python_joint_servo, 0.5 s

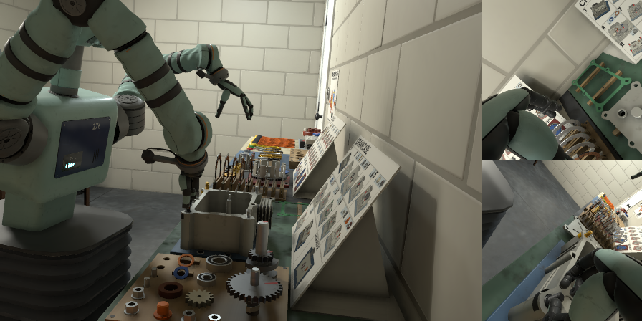R joints 148 39 -145 115 23 34 58, 398 -27 964, 0 0 -100, -19 98 0, 8, tips 15 24 91, 15 54 92, 5 37 62. L joints 88 136 -56 128 130 -79 54, 352 424 1132, 0 0 -100, -99 -16 0, 81, tips 13 10 103, 18 -89 104, 3 -90 105. Torso joints 200. Camera 742 -872 1241, -26 95 -18, 96 28 6
right.servo_j([2.585, 0.682, -2.523, 2.012, 0.408, 0.602, 1.017])
right.gripper.move(0.008)
right.move_thumb(0.015, 0.024, 0.091)
right.move_index(0.015, 0.054, 0.092)
right.move_middle(0.005, 0.037, 0.062)
left.servo_j([1.543, 2.373, -0.985, 2.235, 2.266, -1.383, 0.936])
left.gripper.move(0.081)
left.move_thumb(0.013, 0.010, 0.103)
left.move_index(0.018, -0.089, 0.104)
left.move_middle(0.003, -0.090, 0.105)
torso.move(0.200)

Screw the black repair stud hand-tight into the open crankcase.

right.servo_j([2.352, 0.662, -2.235, 1.708, -0.402, 1.229, 0.769])
right.gripper.move(0.007)
right.move_thumb(0.015, 0.025, 0.090)
right.move_index(0.014, 0.054, 0.091)
left.servo_j([1.546, 2.379, -0.986, 2.236, 2.271, -1.383, 0.933])
